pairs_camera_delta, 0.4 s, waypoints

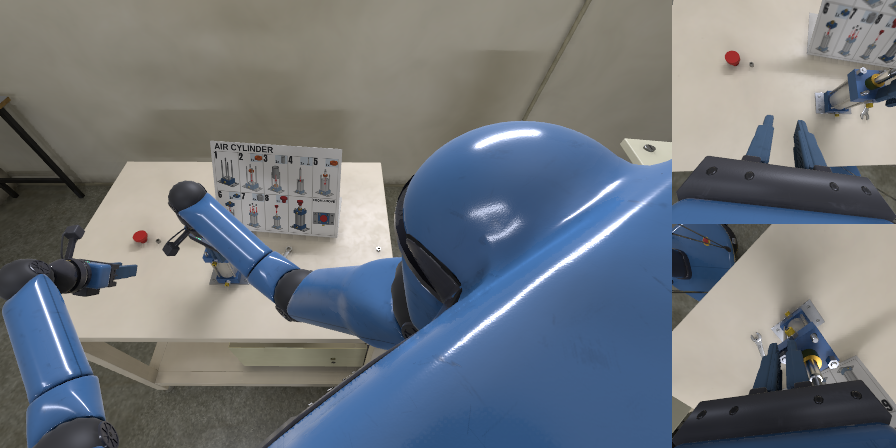R -312 83 834, 1 62 79, -88 -36 30, 12. L -521 112 761, 9 6 99, 99 12 -10, 30. Base. Head -48 52. Camera 876, 0 -62 -79

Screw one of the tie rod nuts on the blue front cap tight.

R: position x=-1 y=-1 z=+0 rotation rx=+0.0 ry=+10.7 rz=+13.7 grip=-12 | L: position x=+1 y=+0 z=-1 | base forward=+0 left=+0 turn_left=+0.0 | head pan=+0.1 tilt=+0.0
